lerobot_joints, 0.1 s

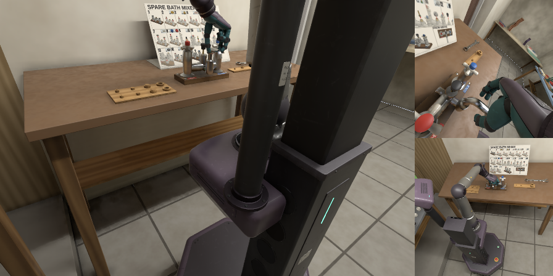R joints -18 8 -24 97 -35 73 92, 464 -136 977, 0 0 -100, 4 -100 0, 41, tips 15 19 124, 24 74 125, 6 74 125, -10 40 62, -22 39 57. Torso joints 512. Base. Camera -275 412 1151, 68 -50 -53, -56 -83 5
{"j1.pos": -17.7, "j2.pos": 8.0, "j3.pos": -23.7, "j4.pos": 97.1, "j5.pos": -35.0, "j6.pos": 73.1, "j7.pos": 91.6, "grip.pos": 42, "thumb_x.pos": 15.1, "thumb_y.pos": 18.6, "thumb_z.pos": 124.3, "index_x.pos": 24.0, "index_y.pos": 74.1, "index_z.pos": 125.5, "middle_x.pos": 6.1, "middle_y.pos": 74.4, "middle_z.pos": 125.2, "ring_x.pos": -9.7, "ring_y.pos": 40.3, "ring_z.pos": 62.1, "little_x.pos": -21.5, "little_y.pos": 38.7, "little_z.pos": 56.9, "t1.pos": 512.2, "forward.pos": 0.0, "left.pos": 0.0, "turn_left.pos": 0.0}

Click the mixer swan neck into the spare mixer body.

{"j1.pos": -17.7, "j2.pos": 8.0, "j3.pos": -23.7, "j4.pos": 97.0, "j5.pos": -35.0, "j6.pos": 73.1, "j7.pos": 91.6, "grip.pos": 42, "thumb_x.pos": 15.0, "thumb_y.pos": 18.8, "thumb_z.pos": 124.3, "index_x.pos": 23.9, "index_y.pos": 74.9, "index_z.pos": 125.3, "middle_x.pos": 6.1, "middle_y.pos": 74.4, "middle_z.pos": 125.2, "ring_x.pos": -9.7, "ring_y.pos": 40.3, "ring_z.pos": 65.4, "little_x.pos": -21.3, "little_y.pos": 38.9, "little_z.pos": 59.5, "t1.pos": 512.1, "forward.pos": 0.0, "left.pos": 0.0, "turn_left.pos": 0.0}
